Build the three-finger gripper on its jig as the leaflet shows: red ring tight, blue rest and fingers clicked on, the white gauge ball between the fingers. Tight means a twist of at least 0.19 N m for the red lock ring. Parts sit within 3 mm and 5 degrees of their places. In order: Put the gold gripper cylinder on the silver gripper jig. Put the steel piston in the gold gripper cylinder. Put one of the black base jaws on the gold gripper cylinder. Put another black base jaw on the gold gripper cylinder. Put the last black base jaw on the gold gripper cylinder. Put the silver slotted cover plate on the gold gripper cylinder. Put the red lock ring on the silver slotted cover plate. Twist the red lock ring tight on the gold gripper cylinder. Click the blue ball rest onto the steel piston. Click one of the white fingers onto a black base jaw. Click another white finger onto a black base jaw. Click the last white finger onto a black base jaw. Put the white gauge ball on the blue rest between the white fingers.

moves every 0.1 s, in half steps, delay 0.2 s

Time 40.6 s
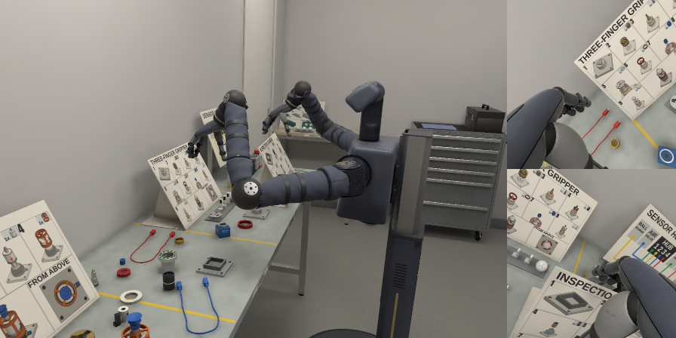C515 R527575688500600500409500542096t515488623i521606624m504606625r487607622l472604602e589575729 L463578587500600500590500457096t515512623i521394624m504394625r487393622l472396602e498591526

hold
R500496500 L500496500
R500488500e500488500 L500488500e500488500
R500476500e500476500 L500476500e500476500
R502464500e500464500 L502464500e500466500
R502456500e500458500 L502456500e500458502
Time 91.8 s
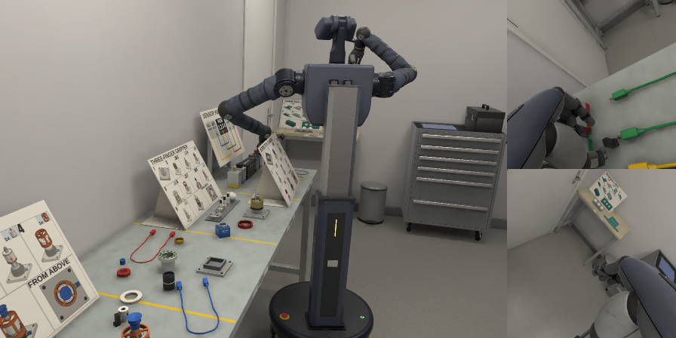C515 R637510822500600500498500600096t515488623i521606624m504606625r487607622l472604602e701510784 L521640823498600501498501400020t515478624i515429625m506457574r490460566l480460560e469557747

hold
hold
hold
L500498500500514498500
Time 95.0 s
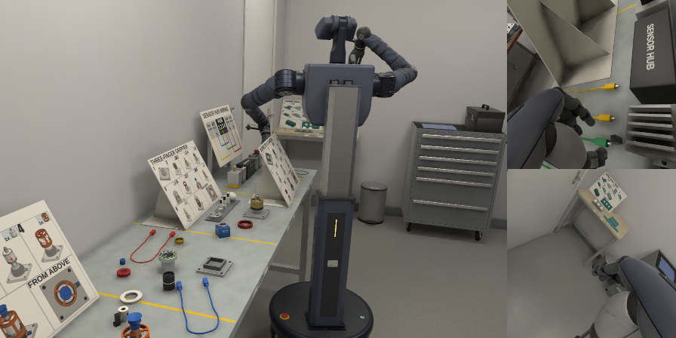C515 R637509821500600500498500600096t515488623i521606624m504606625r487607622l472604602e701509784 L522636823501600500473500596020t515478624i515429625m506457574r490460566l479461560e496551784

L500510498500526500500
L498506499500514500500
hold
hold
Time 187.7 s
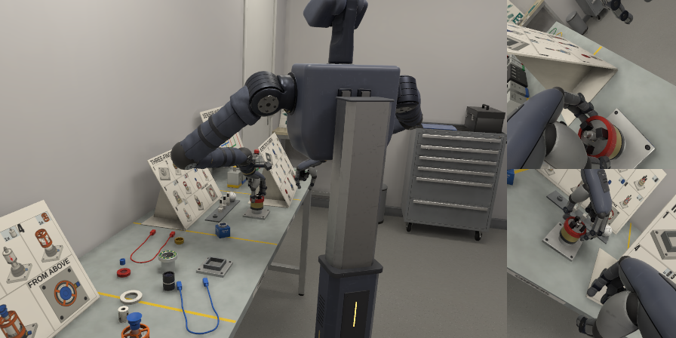C515 R557625654500600501405500531016t515525624i515569626m507543574r490540566l479539560e656549644 L507637649499600500445500416052t515488625i524421625m506421626r490459558l479459553e447573567

L498500500500574498500
L498500500500580500500r499498499
L498498500498592500500
L499498502498586499500
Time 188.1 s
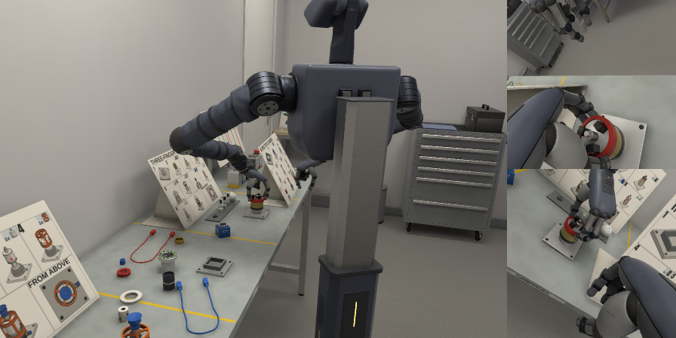C515 R557625654500600501405499530016t515525624i515569626m507543574r490540566l479539560e656549644 L507637649500600501406500466052t515488625i524421625m506421626r490458556l478459551e444564580

L500498502500562498500
L500498500500542500500
L500498500499536502500t497479497m500510498
L500498500499536502500
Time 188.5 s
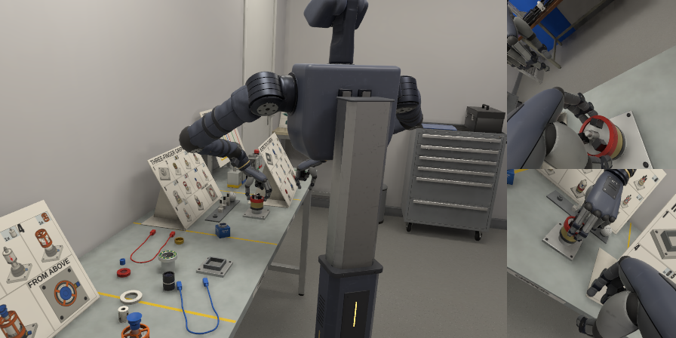C515 R557625654500600501405500530016t515525624i515569626m507543574r490540566l479539560e656549644 L507637649501600500401501511052t517488625i524420626m506421626r490457556l478459551e449564588

L498498500500534500500
L498498500500534500500
L500498500500534500500t495479496m501510497
L500498500500534502500
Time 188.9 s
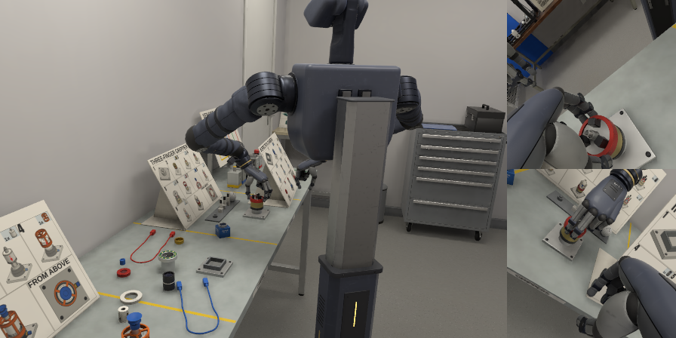C515 R557625654500600501405499530016t515525624i515569626m507543574r490540566l479539560e656549644 L507637649501600500406501535052t518488625i524420626m505421626r490457556l478459551e454564593

L500498500499536502500t493479496
L498498500498530500500
Lt491480497
L497498497500506500500
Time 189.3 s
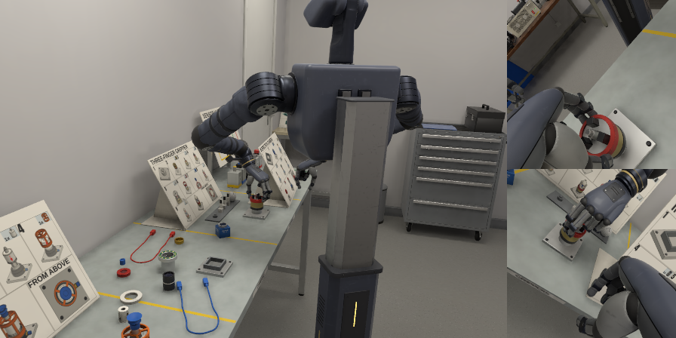C515 R557625654500600501405500530016t515525624i515569626m507543574r490540566l479539560e656549644 L507637649500600500418500557052t520488624i523419626m505421625r490457556l478459551e458564599

L497498497t488480497
hold
Lt494489499i500507500m501506499
Lt500499500i500501500m500501500
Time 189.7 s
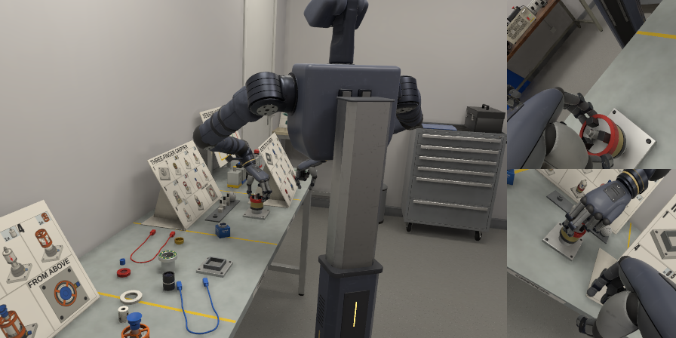C515 R557625654500600501405499530016t515525624i515569626m507543574r490540566l479539560e656549644 L507637650500600500419500559052t519488625i523419626m505421625r490457556l478459551e459564600

Lt501501500i500499500m500499500
L500498498t500503500i500498500m500497500
L500494498t500504500i500496500m501496500
L500488498t499507500i500493500m501492500r500501502l500501501e495488503
L500482500t497506500r500502504l500501503
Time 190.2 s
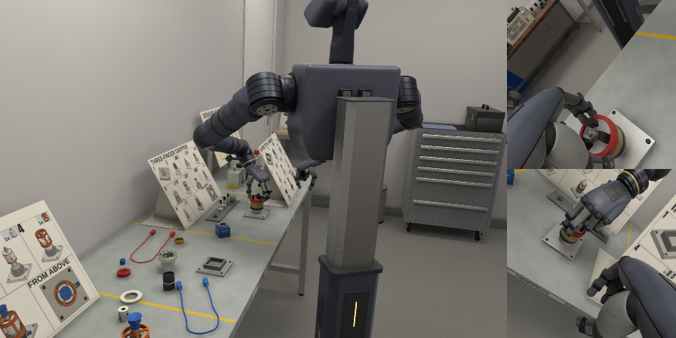C515 R557625654500600501405499530016t515525624i515569626m507543574r490540566l479539560e656549644 L507636649500600500420500560058t520491625i523416626m505418626r490457556l478459551e459564600

L500474500t496503500i500497500r500501503
L500468500m501498500r500501506l501501506
L500464500
L500468500t499500500r500500504
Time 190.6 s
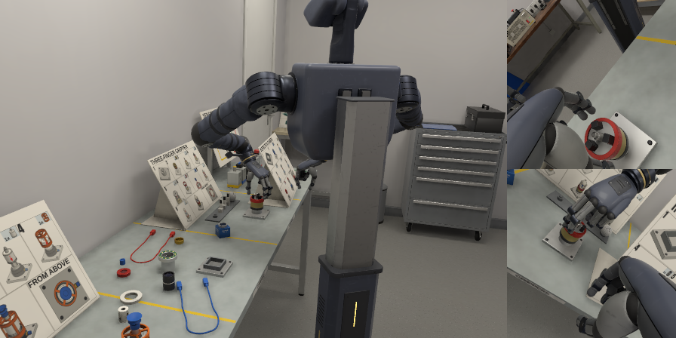C515 R557625654500600501405499530016t515525624i515569626m507543574r490540566l479539560e656549644 L507632649500600500420500560070t517496625i523411626m505411626r490459559l478460554e458562600

Lr500500502l500500502
L500496500r500500502
hold
hold
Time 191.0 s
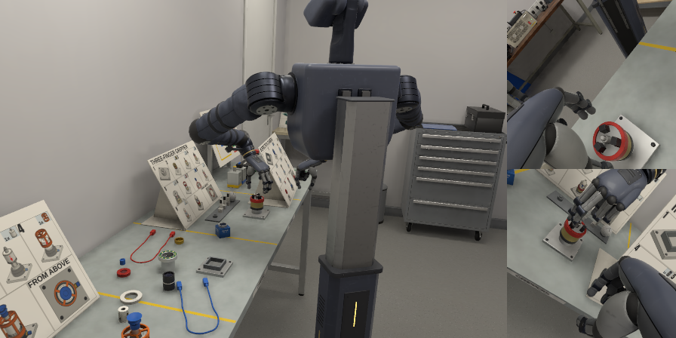C515 R557625654500600501405499530016t515525624i515569626m507543574r490540566l479539560e656549644 L507627649500600500420500560070t516496625i523411626m506411626r490459564l478460559e456559600

Lr500501501
hold
L500500498
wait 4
Le508522492
Le516542483
Le520546482
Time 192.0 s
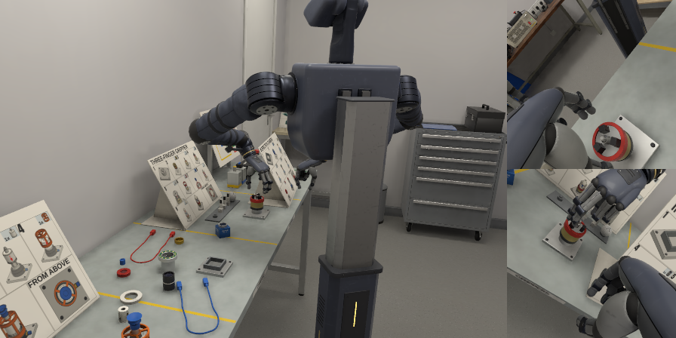C515 R557625654500600501405499530016t515525624i515569626m507543574r490540566l479539560e656549644 L507627649500600500420500560070t516496625i523411626m506411626r490460566l478460559e456561599

Le523542484
Le525542485
Le530540486
Le532540488
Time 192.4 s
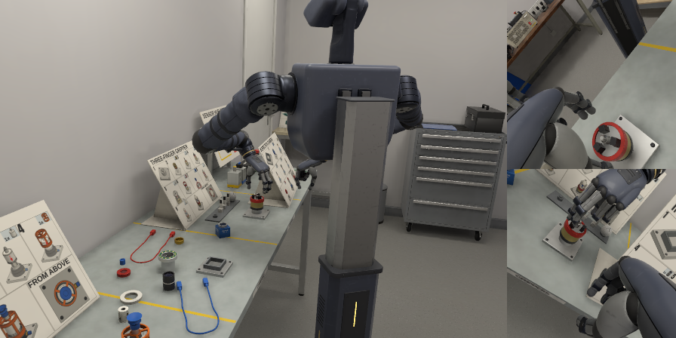C515 R557625654500600501405500530016t515525624i515569626m507543574r490540566l479539560e656549644 L507627649501600500420501560070t516496625i523411626m506411626r490460566l478460559e460568596

Le534538489
Le529528493
hold
hold
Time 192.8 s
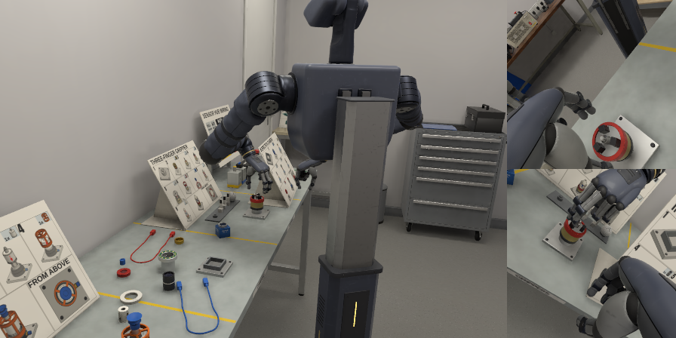C515 R557625654500600501405500530016t515525624i515569626m507543574r490540566l479539560e656549644 L507627649501600500420501560070t516496625i523411626m506411626r490460566l478460559e466577593

L497500497t499501500i501499500m500501500
L481494480500494502500t499492500i501507500m500509500e468494479
L463492458500486500500t500490500i500510500m500512500e445492452
L442490434500478500500m500512499
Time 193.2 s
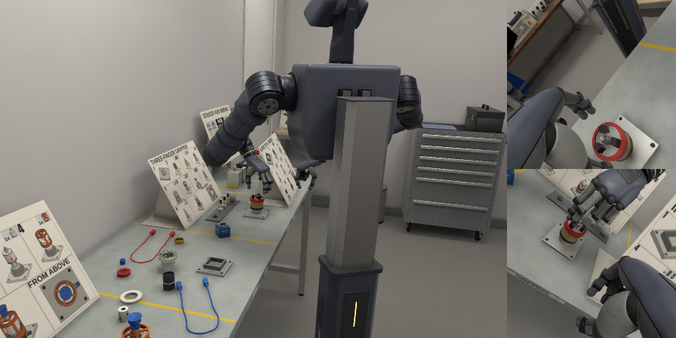C515 R557625654500600501405499530016t515525624i515569626m507543574r490540566l479539560e656549644 L507627649500600500420500560070t515496625i523411626m506411626r490460566l478460559e468579593

L428490419500470500500t500491499i500509499m500506499
L422496410500462500500t500498500m500504500
L419500407500456498500t500497500
L416502406500454498500t500497500i500502500m500502500
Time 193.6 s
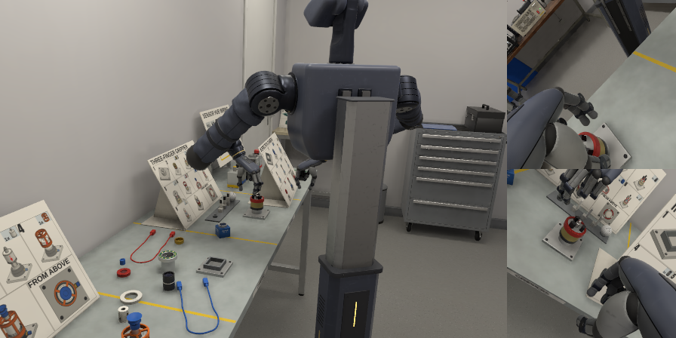C515 R557625654500600501405499530016t515525624i515569626m507543574r490540566l479539560e656549644 L493625634500600500410500544046t515485624i524423625m506424625r490460566l478460559e450576570

L417506408500452500500t500497499e453452361
L417508410500452500500t500491499i499504500m500505499r500499498l501500499e463438369
L418510411500452500500t500498500i499500500m500501500r500499500l501501501
L425512422498458500500i500499500m500499500
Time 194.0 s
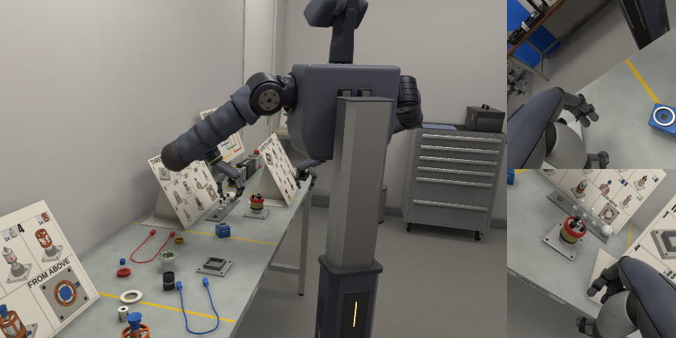C515 R557625654500600501405499530016t515525624i515569626m507543574r490540566l479539560e656549644 L477625617500600500401500514041t515482624i524426625m506426625r490460566l478460559e441570547

L435512432498464500500r500500501
L439512439500466500500t500502500e493434438
L439512439500466500500e517474430
L438512435498466500500e538510422
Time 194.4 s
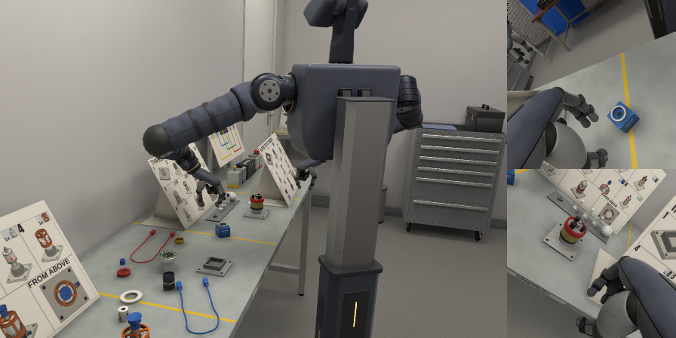C515 R557625654500600501405499530016t515525624i515569626m507543574r490540566l479539560e656549644 L461627600500600500402500482038t515479624i523426625m506426625r490459566l479461560e435552526

L432512426498466500500e547518424
L419514417498464500500e548512428
L412514413498462500500e554520435
L411516411498462500500e557530446
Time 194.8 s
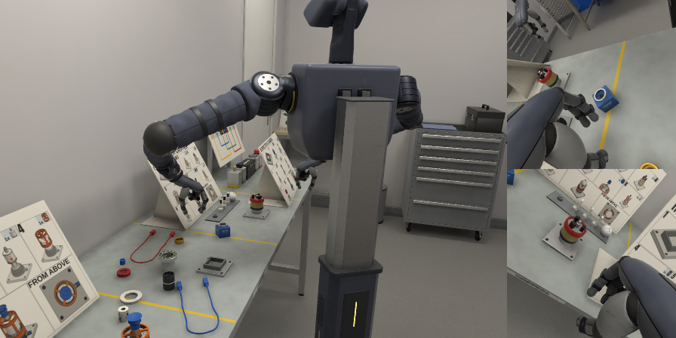C515 R557625654500600501405499530016t515525624i515569626m507543574r490540566l479539560e656549644 L444630584500600500411501454040t515481624i524426625m506426625r490459566l479461560e444551506

L413516409498464500500e552534462
L415516408498468500500e542532477
L417516408498472500500
L419516407498474500500
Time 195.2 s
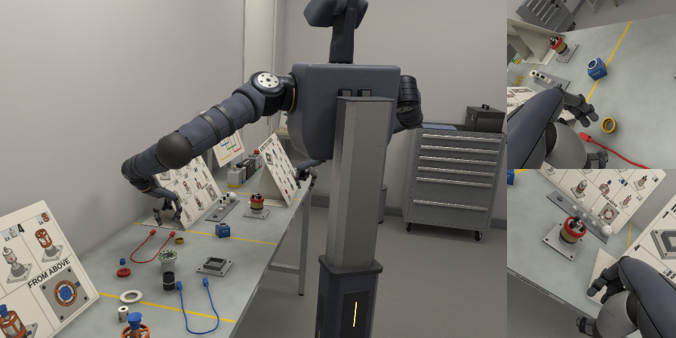C515 R557625654500600501405499531016t515525624i515569626m507543574r490540566l479539560e656549644 L427632567500600500425500434040t515481624i524426625m506426625r490459566l479461560e453555498

L424516412500476500500
L438518425500480500500
L452520440498486500500
L466524455498490500500
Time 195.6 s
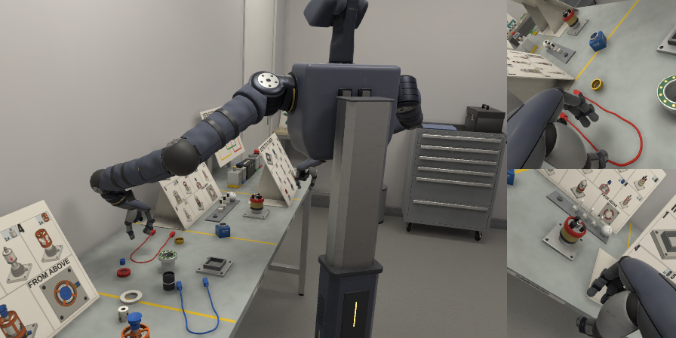C515 R557625654500600501405499530016t515525624i515569626m507543574r490540566l479539560e656549644 L407636545500600501442501419040t515481624i524426625m506426625r490459566l479461560e455559498

L479524472498492500500
L491514488
hold
hold
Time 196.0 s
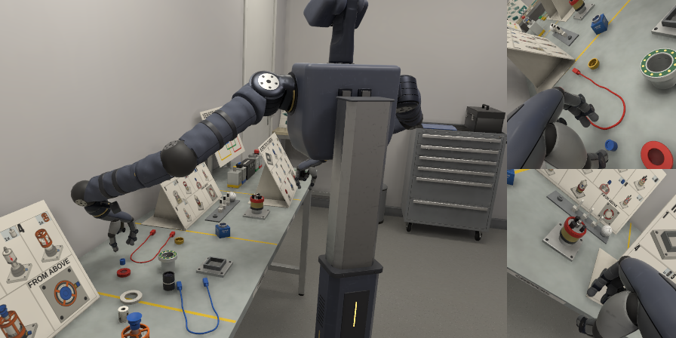C515 R557625654500600501405499530016t515525624i515569626m507543574r490540566l479539560e656549644 L400640537500600500448500414040t515481624i524426625m506426625r490459566l479461560e453561501

hold
hold
L497520503
L493540506
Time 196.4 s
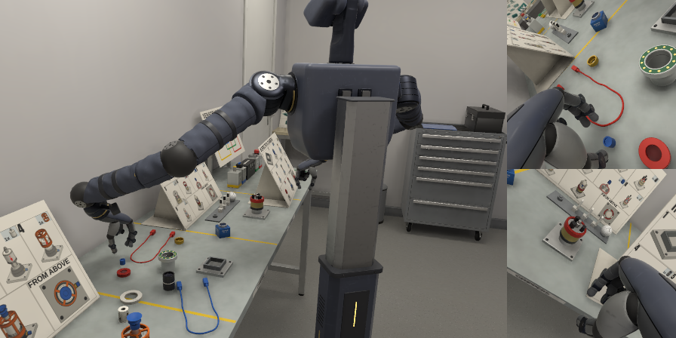C515 R557625654500600501405499530016t515525624i515569626m507543574r490540566l479539560e656549644 L400640537500600500448500415040t515481624i524426625m506426625r490459566l479461560e453561501

L495542505
L499534502
L502528500
L502522500500500500500
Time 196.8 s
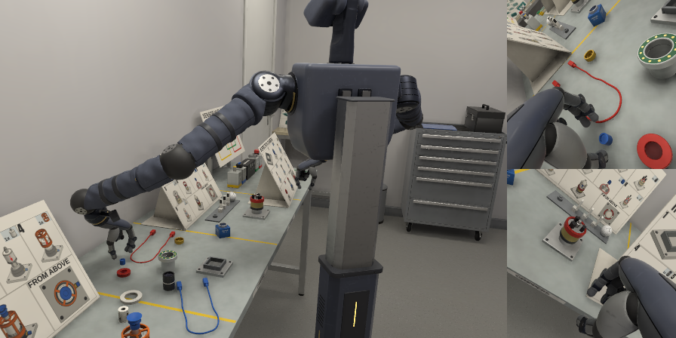C515 R557625654500600501405500530016t515525624i515569626m507543574r490540566l479539560e656549644 L399647538500600500448500415040t515481624i524426625m506426625r490459566l479461560e452564506

L502512500
hold
hold
Lt500492500i500508500m500508500
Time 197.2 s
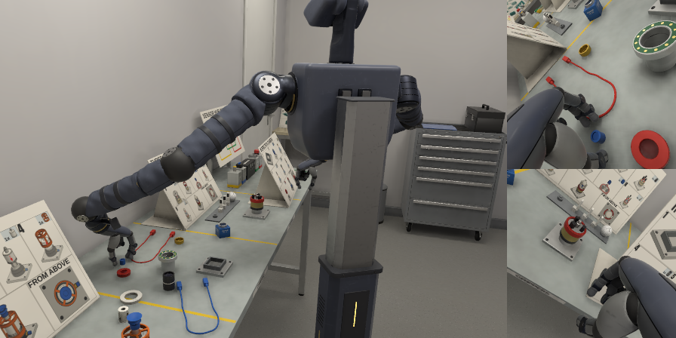C515 R557625654500600501405499530016t515525624i515569626m507543574r490540566l479539560e656549644 L400651538500600500448500415040t515481624i524426625m506426625r490459566l479461560e451566510

L500500500t500488500i500511500m500512500
Lt500488500i500511500m500512500
Lt500489500i500511500m500510500
Lt500497500i500504500m500505500
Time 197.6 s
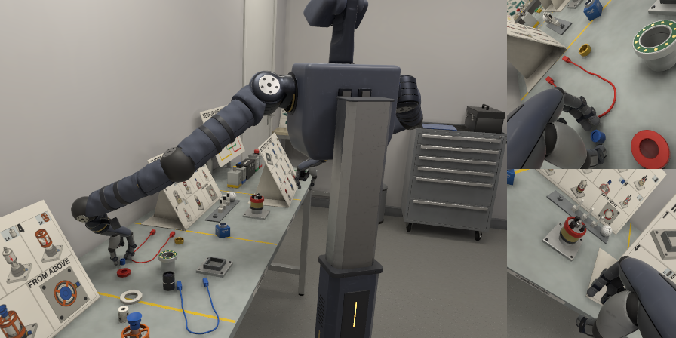C515 R557625654500600501405499530016t515525624i515569626m507543574r490540566l479539560e656549644 L400652538500600500448500415023t515473624i524434625m506434625r490459566l479461560e451566510

Lt500497500i500505500m500504500
Li500501499m500501499
Lt501493498i499503499m500502499r500500498l500499498
Lt501489496i499504498m500504498r500500497l501500497
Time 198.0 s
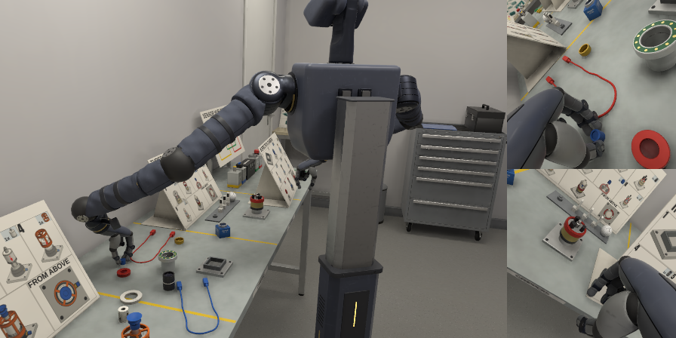C515 R557625654500600501405499530016t515525624i515569626m507543574r490540566l479539560e656549644 L400651538500600500448500415011t515468625i524441626m506441625r490459566l479461560e451566510

hold
L500496500t501490497i499506498m500505498r500500497l501500497
L500492500t501493498r500500497
L500486500t500494499i499505499m500503499l500500497
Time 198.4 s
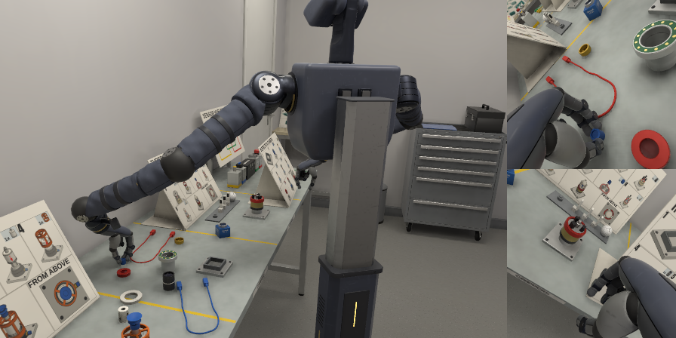C515 R557625654500600501405500530016t515525624i515569626m507543574r490540566l479539560e656549644 L399651538500600500448500415009t515465624i524440625m506441625r490460563l479461557e451566510

L500478500r500500497l500500498
L502472500l500500498e500480477
L500468500t501493498r500499497l500499498
L500474500
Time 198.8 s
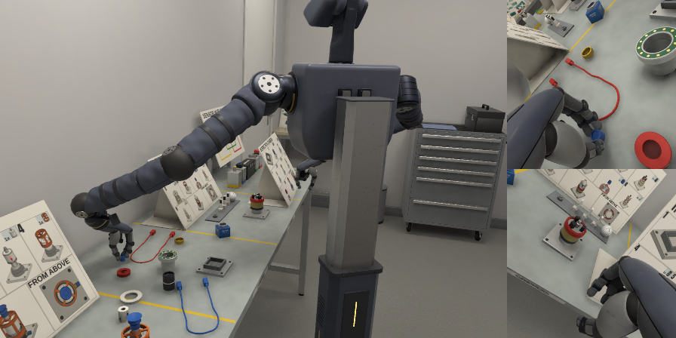C515 R557625654500600501405500530016t515525624i515569626m507543574r490540566l479539560e656549644 L399648538500600500448500415010t515466624i524441625m506442625r490460560l479461554e451565508

hold
hold
L500500500r500499499l500499499
hold
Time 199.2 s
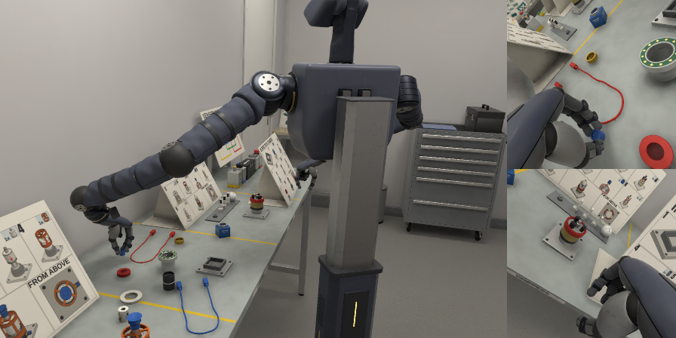C515 R557625654500600501405499530016t515525624i515569626m507543574r490540566l479539560e656549644 L399644538500600500448500415009t515466624i524441625m506442625r490459558l479460552e452562504

L506488507500498500500
L516470523500494500500
L532460546500492500500
L549458570500488500500
L565462587500486500500
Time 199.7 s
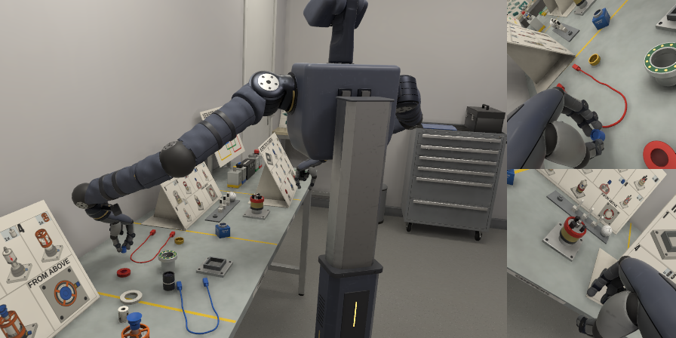C515 R557625654500600501405500530016t515525624i515569626m507543574r490540566l479539560e656549644 L401641540500600500450500414009t515466624i524441625m506442625r490458557l478459552e453561501

L574468595501486498500t501492498r499499499l500499500e537516476
L578476598501486498500t501491497i499506498m500504498e533522485
L580480597502486500500i499505499m500503499
L586484594502484500500t501492498
